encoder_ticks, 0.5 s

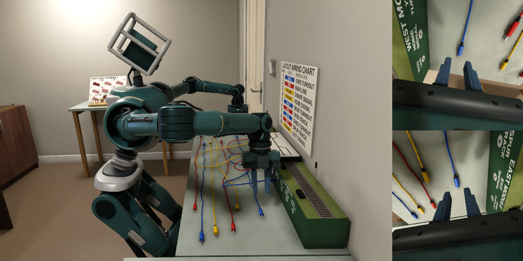R joints 112 53 -118 101 -88 86 -46, 466 -318 80, 1 -20 -98, 100 3 0, 26. L joints 102 65 -105 97 -96 91 -59, 466 401 80, 1 20 -98, -100 2 -1, 26. Torso joints 305. Base. Camera 324 -1049 508, -7 95 -30, 100 5 -5
3317,2652,708,3202,1046,3022,1520,26,3206,2783,859,3156,958,3084,1377,26,305,0,0,2048

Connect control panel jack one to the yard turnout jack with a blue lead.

3244,2655,687,3183,998,2957,1535,26,3133,2781,837,3145,920,3011,1405,26,305,0,0,2048
